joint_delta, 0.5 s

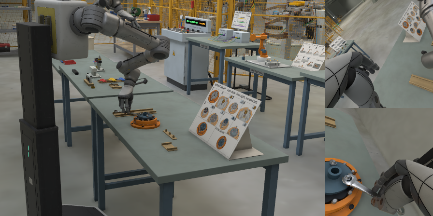R joints 67 22 -101 101 98 -85 -118, 376 -74 66, -3 -8 -100, -86 -51 6, 8, tips 16 38 134, 26 62 135, 7 63 135, -11 47 60. L joints 49 64 -26 129 82 -79 17, 568 212 466, 0 0 -100, -64 77 0, 104, tips 9 10 133, 25 -112 135, 6 -113 135, -11 -113 131. Torso joints 938. Base. Camera -840 -1970 743, 59 76 -28, 79 -61 2

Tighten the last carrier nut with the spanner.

R476537565428565561587492t494518493i498490496m499493497r500499500 L499500500501499501500500 T501 B500500500
